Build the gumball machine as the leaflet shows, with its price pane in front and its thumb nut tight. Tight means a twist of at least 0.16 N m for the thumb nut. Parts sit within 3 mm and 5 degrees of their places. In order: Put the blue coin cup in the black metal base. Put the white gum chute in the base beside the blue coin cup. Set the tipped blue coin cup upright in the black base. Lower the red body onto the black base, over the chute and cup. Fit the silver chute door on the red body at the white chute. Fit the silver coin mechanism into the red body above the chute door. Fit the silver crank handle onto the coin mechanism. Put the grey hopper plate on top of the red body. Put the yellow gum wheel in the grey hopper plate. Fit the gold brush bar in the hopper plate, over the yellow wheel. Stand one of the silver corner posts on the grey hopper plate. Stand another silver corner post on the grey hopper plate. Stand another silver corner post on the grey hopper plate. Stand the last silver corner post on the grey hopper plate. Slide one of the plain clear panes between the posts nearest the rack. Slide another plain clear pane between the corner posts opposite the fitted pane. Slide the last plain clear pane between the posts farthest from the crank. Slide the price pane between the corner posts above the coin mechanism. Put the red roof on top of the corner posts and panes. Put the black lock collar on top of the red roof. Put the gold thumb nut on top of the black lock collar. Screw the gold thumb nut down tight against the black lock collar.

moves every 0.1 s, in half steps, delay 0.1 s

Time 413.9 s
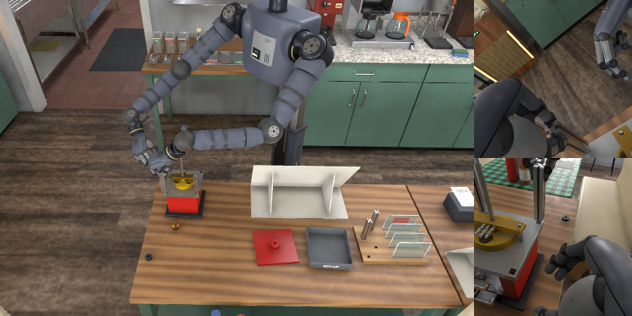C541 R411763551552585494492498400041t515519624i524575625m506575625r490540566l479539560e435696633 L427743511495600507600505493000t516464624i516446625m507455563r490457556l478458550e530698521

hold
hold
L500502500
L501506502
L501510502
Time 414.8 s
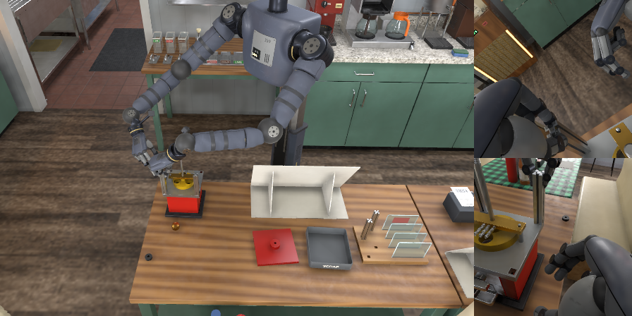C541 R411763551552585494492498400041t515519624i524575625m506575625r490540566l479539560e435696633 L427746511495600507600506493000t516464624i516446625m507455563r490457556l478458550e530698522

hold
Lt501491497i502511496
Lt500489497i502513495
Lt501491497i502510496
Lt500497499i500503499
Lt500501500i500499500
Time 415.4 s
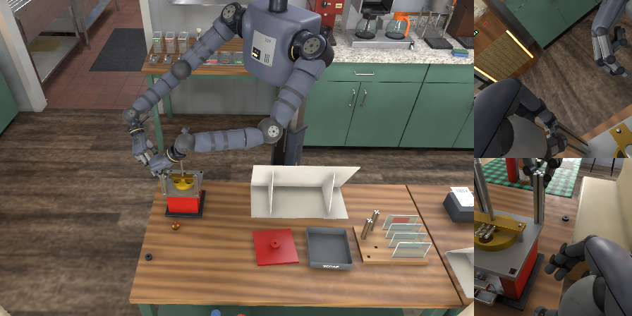C541 R411763551552585494492497400041t515519624i524575625m506575625r490540566l479539560e435696633 L427746511495600507600506493000t516465624i516446625m507455563r490457556l478458550e530698522

Lt500502500i500497500
Lt500504500i499496500
Lt500505500i499495500
Lt499515500i498483500m500502503r500502504l501502502
Lt499524500i498473500m500503505l500502505
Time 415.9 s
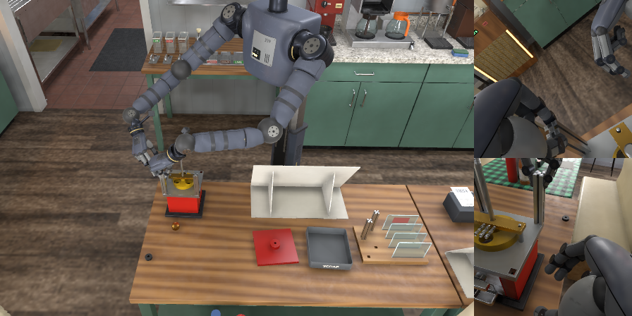C541 R411763551552585494492497400041t515519624i524575625m506575625r490540566l479539560e435696633 L427746511495600507600505493000t516465623i516445624m507455563r490457556l479459551e530698522

Lt499527500i499470500m499500506r500502507l500501504
Lt499511500i499476499m499500506r500501504l500501506
Lt499499501i500498501m499500506r500501505l500501505
Lt500494501i500507502m500500505r500501504
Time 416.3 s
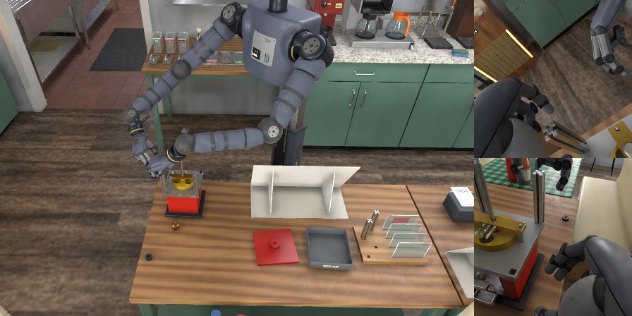C541 R411763551552585494492498400041t515519624i524575625m506575625r490540566l479539560e435696633 L427747511495600507600505493037t515487624i515415624m506457571r490459563l479461558e530698522

Lt500495501i500510502l500500502
hold
Lm500500501
hold
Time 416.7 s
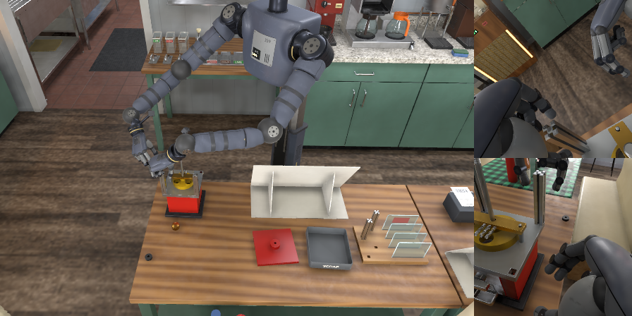C541 R411763551552585494492498400041t515519624i524575625m506575625r490540566l479539560e435696633 L427746511495600507600505493027t515482625i515424626m506456574r490460566l479461559e530698522

hold
hold
hold
L502492499
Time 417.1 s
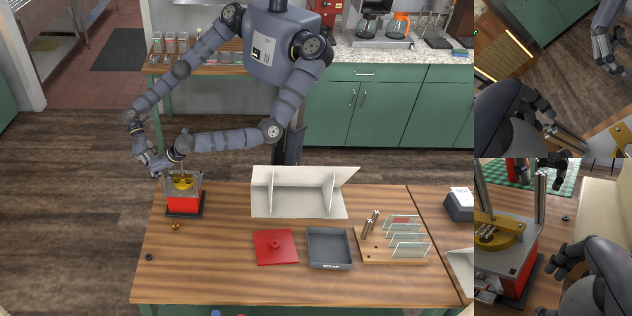C541 R411763551552585494492498400041t515519624i524575625m506575625r490540566l479539560e435696633 L427746511495600507600505493027t515482625i515424626m506456574r490460566l479461560e530698522

L502482499
L500466497
L502458490
L521464462502494499500
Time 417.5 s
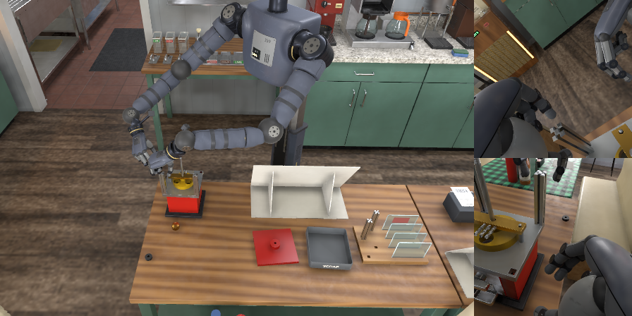C541 R411763551552585494492498400041t515519624i524575625m506575625r490540566l479539560e435696633 L427740510495600507600506493027t515482625i515424626m506456574r490460566l479461560e530697520

L543476435502486499500
L558484425500484500500
L568490428500486500500
L574496433500486500500
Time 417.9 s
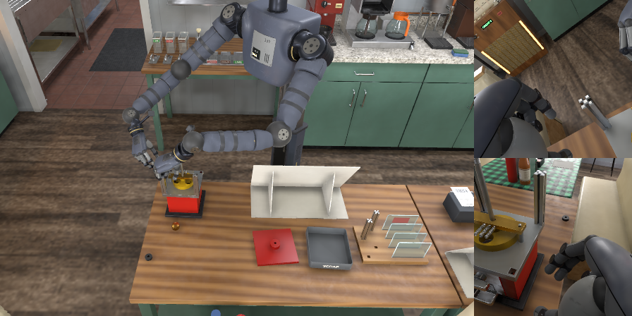C541 R411763551552585494492498400041t515519624i524575625m506575625r490540566l479539560e435696633 L439736495495600507600505504027t515482625i515424626m506456574r490460566l479461560e541698513

L579498442500486500500
L589502451500484500500
L597504461500482500500
L600506468502482499500
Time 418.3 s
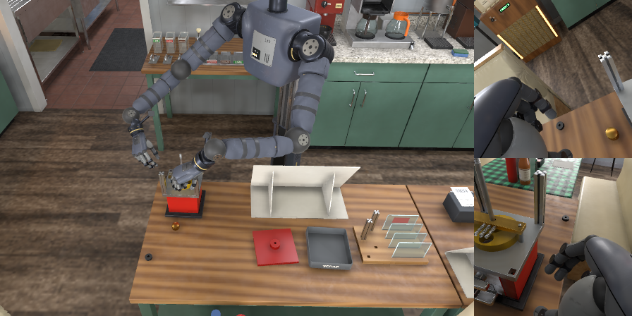C541 R411763551552585494492498400041t515519624i524575625m506575625r490540566l479539560e435696633 L458736483493600506599506516027t515482625i515424626m506456574r490460566l479461560e559701510

L600504474502484499500
L598502478500484500500
L595502478500482500500
L594506476502482499500
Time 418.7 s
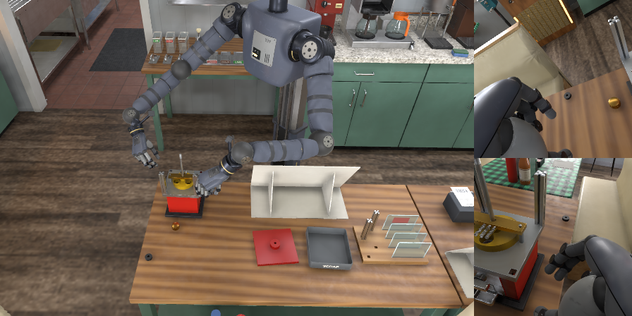C541 R411763551552585494492498400041t515519624i524575625m506575625r490540566l479539560e435696633 L480737478492600505595506529027t515482625i515424626m506456574r490460566l479461560e580702510

L594510476502482499500
L594514473502482499500
L596514472502484499500
L594514473502484499500
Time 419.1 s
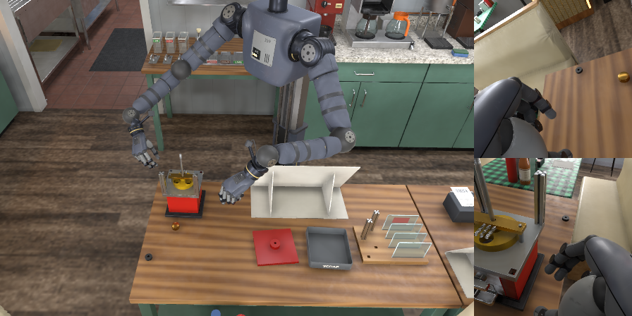C541 R411763551552585494492498400041t515519624i524575625m506575625r490540566l479539560e435696633 L501739472492600505591505542027t515482625i515424626m506456574r490460566l479461560e599698512

L592514475503482500500
L593516479503482500500
L597516484502482499500
L599512490502482499500
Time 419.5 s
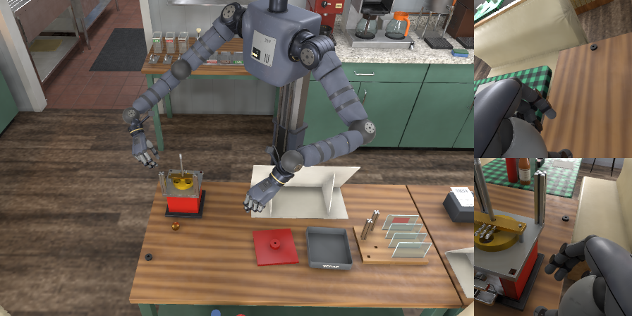C541 R411763551552585494492498400041t515519624i524575625m506575625r490540566l479539560e435696633 L522743467491599505584505554027t515482625i515424626m506456574r490460566l479461560e616692517

L599510495502482499500
L596512498502478499500
L594514499502474499500
L597514502502470499500
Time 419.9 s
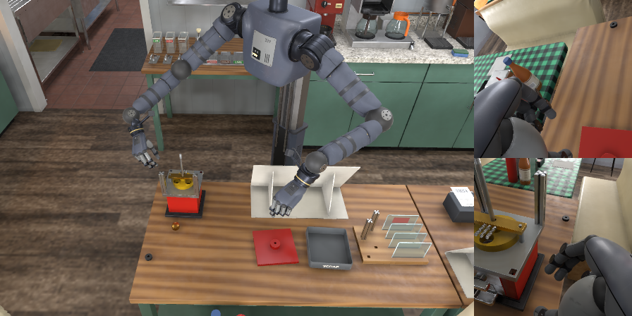C541 R411763551552585494492497400041t515519624i524575625m506575625r490540566l479539560e435696633 L543745466490599505574504568027t515482625i515424626m506456574r490460566l479461560e630685526

L599516502502468499500
L599518505502470499500
L597520506502470499500
L595520503502468499500
